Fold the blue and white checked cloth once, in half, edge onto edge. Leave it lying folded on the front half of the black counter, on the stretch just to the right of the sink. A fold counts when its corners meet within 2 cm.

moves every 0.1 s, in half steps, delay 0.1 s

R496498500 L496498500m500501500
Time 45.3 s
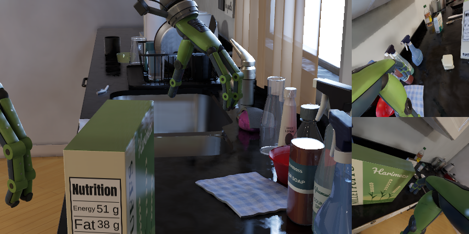C516 R447564399500600500578500437118t515472641i523610644m506610644e330496409 L512571521500600500422500562118t515527641i523390644m506390644e402497553

L501506510500504500500t500495502i500506500m500506500
L509520525500510500500t500489502i500512500m500512500
L521538548500520500500t500489502i500512500m500512500
L531556569500528500500t500492503i500512500m500512500
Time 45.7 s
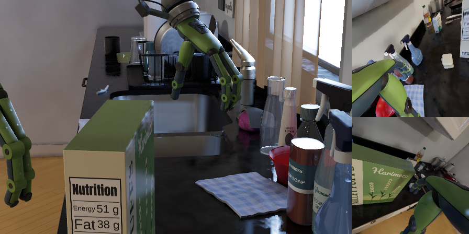C516 R447564399500600500578500437118t515472641i523610644m506610644e330496409 L513574523500600500424500565102t515518643i523401644m506401644e404497553

L539570584500534500500t500490500i500512500m500512500
L542576592500538498500i500512500m500512500
L544580594500538498500t500495498i500512500m500512500
R496498498 L544584596500540498500t500495500i500505500m500505500
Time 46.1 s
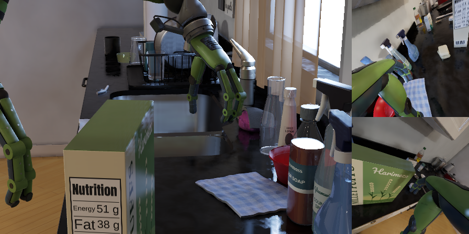C516 R447564399500600500578500437118t515472641i523610644m506610644e330496409 L520585536499600500437500578079t515510646i523415644m506415644e417500551

L543588590500538498500t500493499i500505500m500505500
L542596580500536498500t500490499i500504500m500504500
L536600559500528498500t500493500
L529600531500520500500
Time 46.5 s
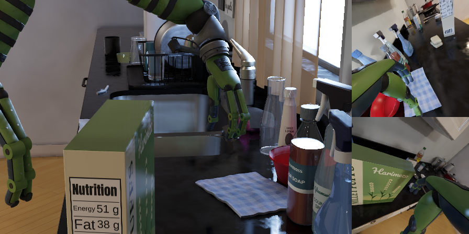C516 R447564399500600500578500437118t515472641i523610644m506610644e330496409 L527599549500600500453500588065t515501645i523421644m506421644e433508551

L521592506t500499500
L513580491t500497501i500503500m500502500
L507560487t499498500i500500499m501500500
Li500499500m500499500
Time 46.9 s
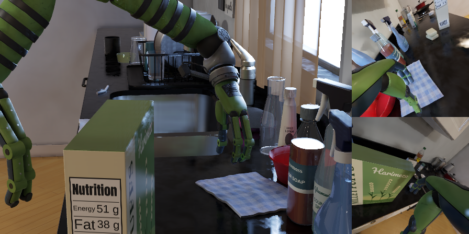C516 R447564399500600500578500437118t515472641i523610644m506610644e330496409 L530612549499600500458500591059t515497646i523423644m506422644e441514551

Lm500499500
hold
Lt500501500
hold
hold
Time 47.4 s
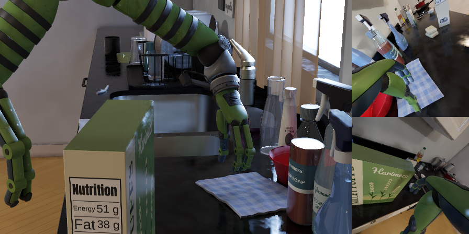C516 R447564399500600500578500437118t515472641i523610644m506610644e330496409 L530614548500600500457500590061t515497645i523421644m506421644e442514551

hold
hold
L496494500
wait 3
L498498500i500501500m500501500
L499508510t500494501i500506500m500506500
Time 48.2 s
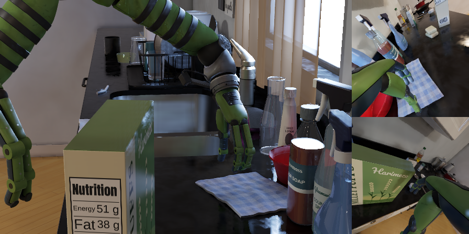C516 R447564399500600500578500437118t515472641i523610644m506610644e330496409 L530614548500600500457500590061t515497645i523421644m506422644e442514551

L500520520t500488501i500512500m500512500
L500534524t500488501i500512500m500512500
L500544522t500489501i500506500m500505500
L499544514t500495500i500505500m500505500
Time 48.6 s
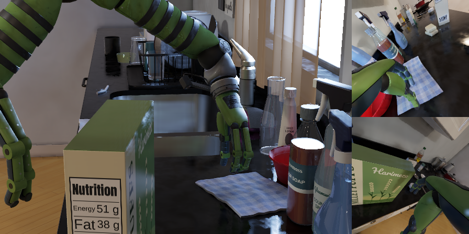C516 R447564399500600500578500437118t515472641i523610644m506610644e330496409 L530618551499600500457500590036t515485647i523434644m506434644e444516552

L499540506t500499500i500502499m500501499
L496528502t501491501i499508498m500505499
Lt500498500i500502500m500501500
Lt500490500i499505499m500503499
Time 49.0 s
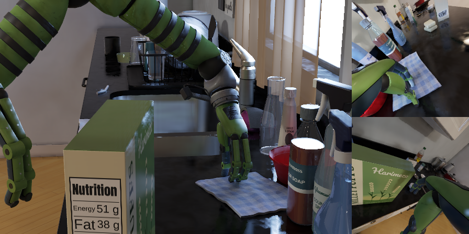C516 R447564399500600500578500437118t515472641i523610644m506610644e330496409 L530623552500600500457500590025t515478647i523439643m506437643e446518552

Lt500491500i500505499m500503499
Lt500493500i500504499
Lt500498500i500502500m500503500
Lt500501500i500500501m500502501
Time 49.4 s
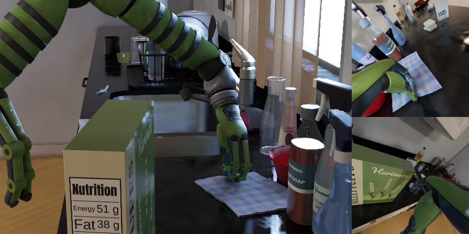C516 R447564399500600500578500437118t515472641i523610644m506610644e330496409 L530624552500600500457500590016t515473647i522443642m506441643e446518552

L498500500t500502500
L498504500
L498506500
Lt500502500
Li501499501
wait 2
Lt500498500i500501500m500501500
Lt500493500i499504499m500503500
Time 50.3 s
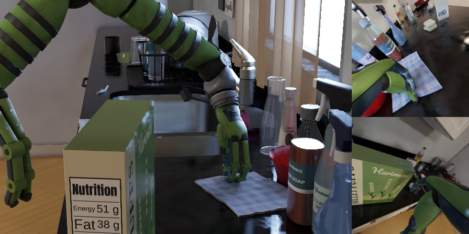C516 R447564399500600500578500437118t515472641i523610644m506610644e330496409 L530624552500600500457500591016t515474647i523444643m506442643e447518552

L496502500t501487500i499507498m500504499
Lt501486499m500504499
Li499505498m500504499
Lt501488499i499505498
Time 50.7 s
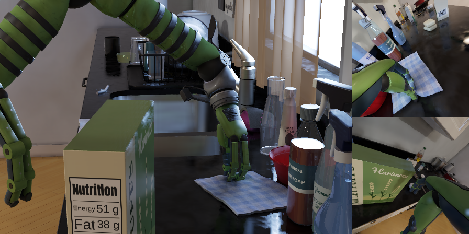C516 R447564399500600500578500437118t515472641i523610644m506610644e330496409 L530624553500600500457500590007t515469647i523448642m506446642e446518553

L498502498t501487499i499506498m500504500
Li499506498
hold
Li499507498m500503499
hold
Lt500486499
Lm500503499
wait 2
L484484502500498500500
L470468503500494500500
L451460497502484504500t501486499
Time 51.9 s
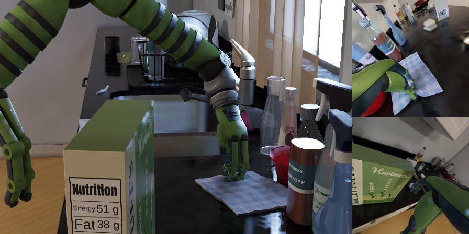C516 R447564399500600500578500437118t515472641i523610644m506610644e330496409 L530623552500600500457500590005t515469646i522449642m506448642e445517553

R496498500 L441462490505472506500m499504499
L438472482507462509500
L437482478509458509500i499507498
L441488476509456511500t501487499i499507498
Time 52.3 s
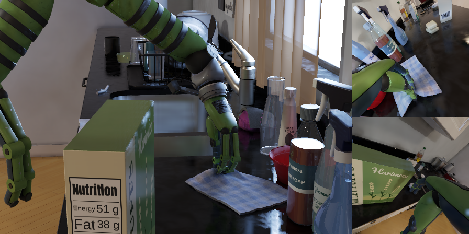C516 R447564399500600500578500437118t515472641i523610644m506610644e330496409 L522618551496600502445496584004t515468646i522450642m506447643e435510552

L441490474509456511500
L443492474507454511500t501486499m500505498
L443492474507454509500i499507497
L443494476507454511500
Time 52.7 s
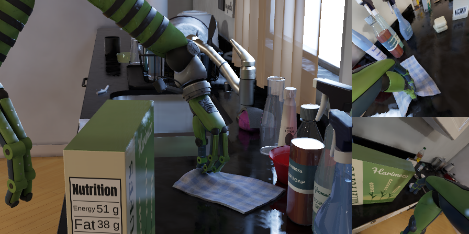C516 R447564399500600500578500437118t515472641i523610644m506610644e330496409 L513617548490599505428489568004t515467646i522450643m506447643e425504551

L441494476509456511500
L443494476509456511500m500506498
L443494474509456511500
L443492474509454509500
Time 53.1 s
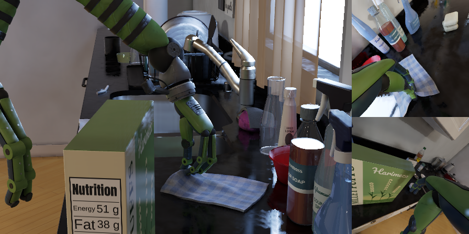C516 R447564399500600500578500437118t515472641i523610644m506610644e330496409 L504617544483598506415482550003t514467646i523451643m506447643e417500552

L443490474507454509500
L441486474507454509500
L439480474507454511500
L433470475505454512500
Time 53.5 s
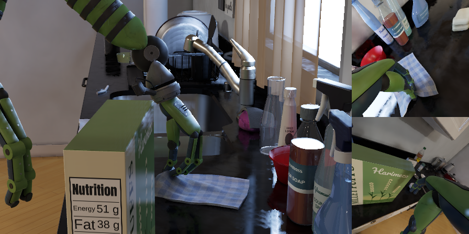C516 R447564399500600500578500437118t515472641i523610644m506610644e330496409 L495616541476597505407476528003t514467646i523451643m506447644e409498554

L431460475505456512500
L429452477503458512500
L431448479503462510500
L440452482501468510500
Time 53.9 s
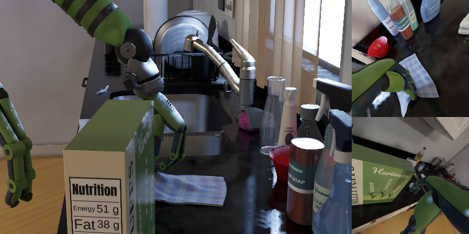C516 R447564399500600500578500437118t515472641i523610644m506610644e330496409 L485610537470595501405470506003t514467646i523451643m506447644e398497555

L448458485501474508500
L465470490
hold
hold
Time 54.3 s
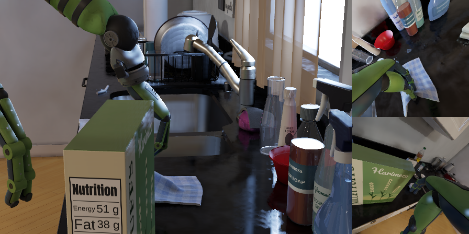C516 R447564399500600500578500437118t515472641i523610644m506610644e330496409 L478604534466594498406466494003t514467646i523451643m506447644e392496556

hold
hold
hold
L518494502501502508500
L539490506500506516500
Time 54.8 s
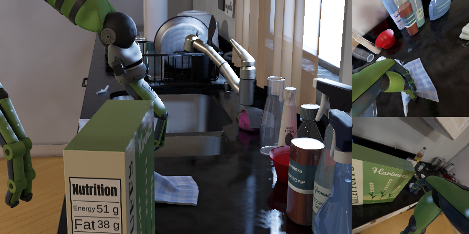C516 R447564399500600500578500437118t515472641i523610644m506610644e330496409 L477604534466594497406466493003t514467646i523451643m506447644e392496556

L563492510498508524500
L577498510499508528500
L581512508499506528500
L581528504499506526500
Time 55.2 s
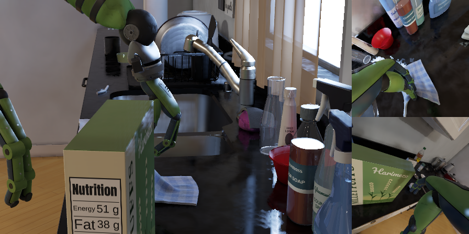C516 R447564399500600500578500437118t515472641i523610644m506610644e330496409 L486603535455589498411455496003t514467646i523451643m506447644e408498553

L571544503498502520500
L561556502499502514500
L548562501
L536560502500500500500
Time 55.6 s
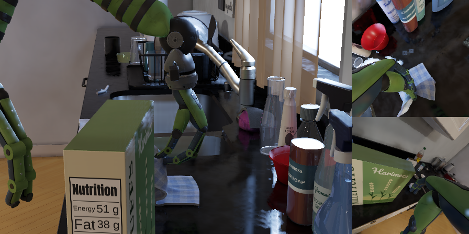C516 R447564399500600500578500437118t515472641i523610644m506610644e330496409 L496609536445584499416445498003t514467646i523451643m506447644e424502548

L526554501500500496500
L518542502499500494500
L510528501501500494500
hold
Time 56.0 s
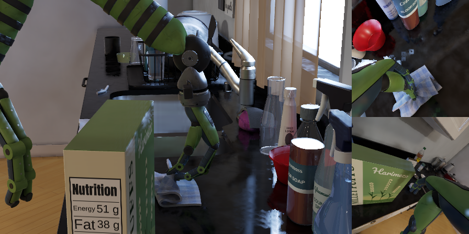C516 R447564399500600500578500437118t515472641i523610644m506610644e330496409 L501617536446584499416446498003t514467646i523451643m506447644e430505546

hold
hold
hold
hold
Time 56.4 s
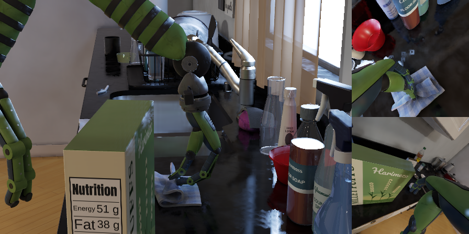C516 R447564399500600500578500437118t515472641i523610644m506610644e330496409 L502619536447585499415447498003t514467646i523451643m506447644e430505546

L489484491
L480468484
L470454479
L462448478
L454448483
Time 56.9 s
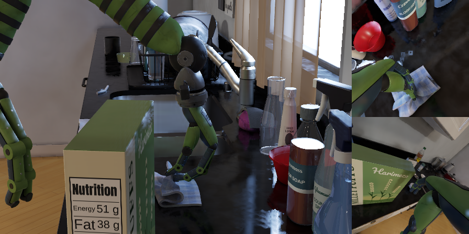C516 R447564399500600500578500437118t515472641i523610644m506610644e330496409 L499614534447585499415447498003t514467646i523451643m506447644e426503547

L452454487
L463470494
L482490498
L508512501
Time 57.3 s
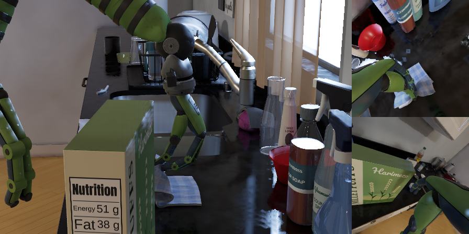C516 R447564399500600500578500437118t515472641i523610644m506610644e330496409 L493609532447585499415447498003t514467646i523451643m506447644e419500549

L528528503
L539538504
L539544506
L533542505
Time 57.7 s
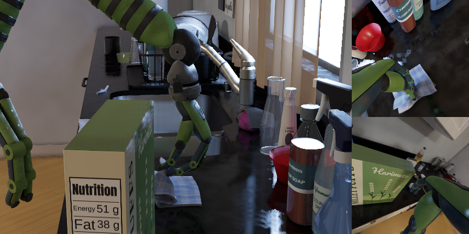C516 R447564399500600500578500437118t515472641i523610644m506610644e330496409 L498614533447585499415447498003t514467646i523451643m506447644e425503547

L526536503
L516524500
hold
hold
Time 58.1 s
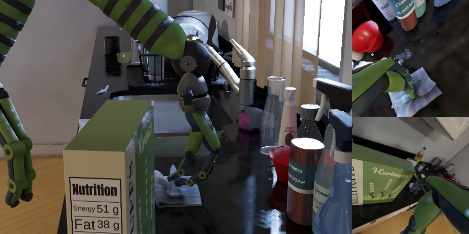C516 R447564399500600500578500437118t515472641i523610644m506610644e330496409 L501618533447585499415447498003t514467646i523451643m506447644e430505545

hold
L498498500
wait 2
L498496500t502496500i500499499m500499499
L498494500t501514501i501484501m500486500
L498492500t501526499i500475501m500483499
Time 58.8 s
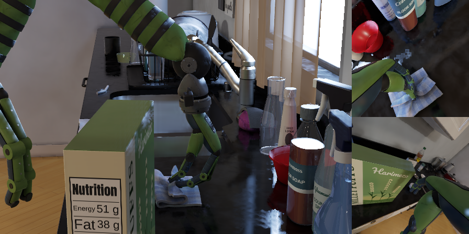C516 R447564399500600500578500437118t515472641i523610644m506610644e330496409 L502619533447585499415447498005t514467646i523449642m506446644e430505545

L498490498t500527499i500477501m500484500
L496490498t500516498m500488500
L496490498t500506499i500496500
L496490500
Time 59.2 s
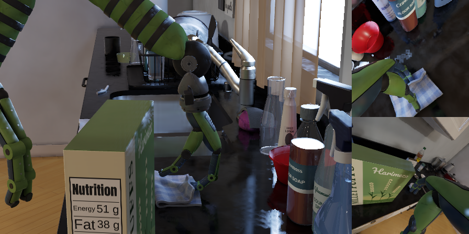C516 R447564399500600500578500437118t515472641i523610644m506610644e330496409 L502618533447585499415447498053t515493646i523424644m506426644e430505546

Lt500501500
L500492500
L502494500
L504494500
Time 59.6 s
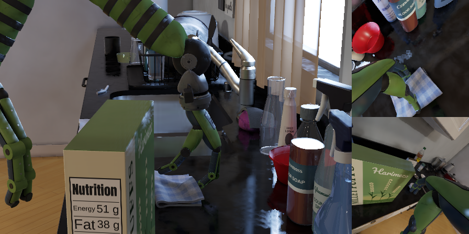C516 R447564399500600500578500437118t515472641i523610644m506610644e330496409 L502617533447585499415447498055t515494646i523424644m506424644e430505546

L508494501
L512494503
L516496502
L521496504
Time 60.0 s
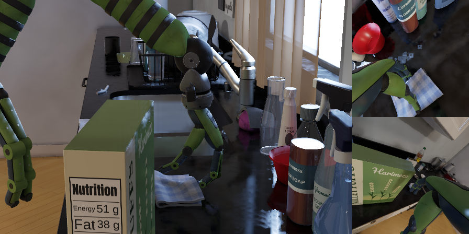C516 R447564399500600500578500437118t515472641i523610644m506610644e330496409 L503616533447585499415447498055t515494646i523424644m506424644e431505545

L524496504
L527494505
L529494505
L526490503
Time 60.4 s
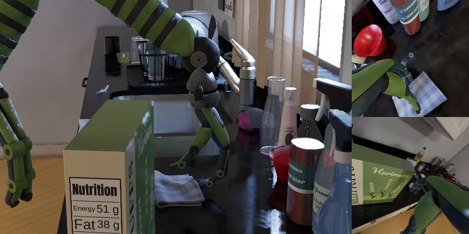C516 R447564399500600500578500437118t515472641i523610644m506610644e330496409 L507616534447585499415447498055t515494646i523424644m506424644e434507544

L524480504500498498500
L516460502499494494500
L504438502501486488500
L486410499500482482500
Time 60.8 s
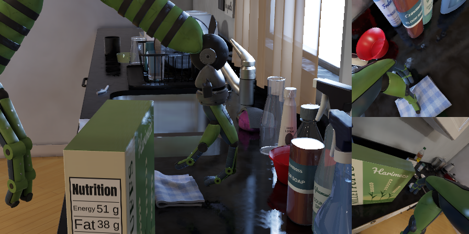C516 R447564399500600500578500437118t515472641i523610644m506610644e330496409 L511613534448585498415448497055t515494646i523424644m506424644e434507544

L470392497502480476500
L451388495503486474500
L441394492503492472500
L439410492504496476500
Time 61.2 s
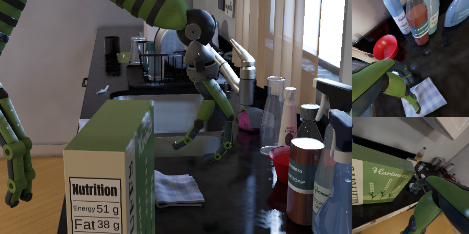C516 R447564399500600500578500437118t515472641i523610644m506610644e330496409 L508599534459591495410458488055t515494646i523424644m506424644e417500549

L445426494502498480500
L459450496503500486500
L476470496
hold
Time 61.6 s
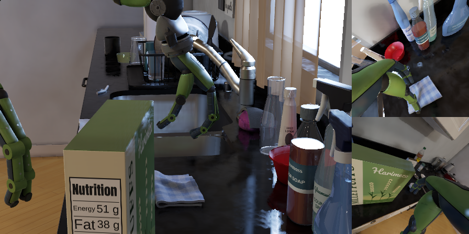C516 R447564399500600500578500437118t515472641i523610644m506610644e330496409 L501588533469595496406469487055t515494646i523424644m506424644e405497553

hold
hold
hold
hold
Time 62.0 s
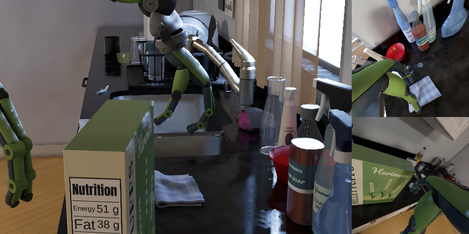C516 R447564399500600500578500437118t515472641i523610644m506610644e330496409 L500587533470595496406469487055t515494646i523424644m506424644e404497554

hold
hold
hold
hold
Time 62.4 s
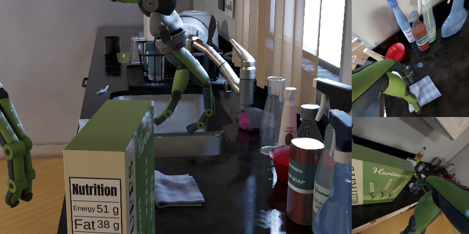C516 R447564399500600500578500437118t515472641i523610644m506610644e330496409 L500587533470595496406469487055t515494646i523424644m506424644e404497554

hold
hold
hold
hold
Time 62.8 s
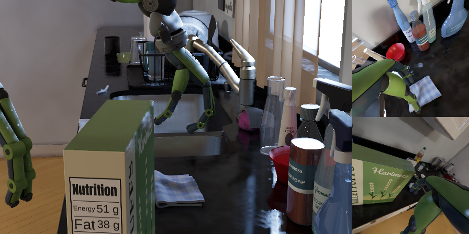C516 R447564399500600500578500437118t515472641i523610644m506610644e330496409 L500587533470595496406469487055t515494646i523424644m506424644e404497554

done
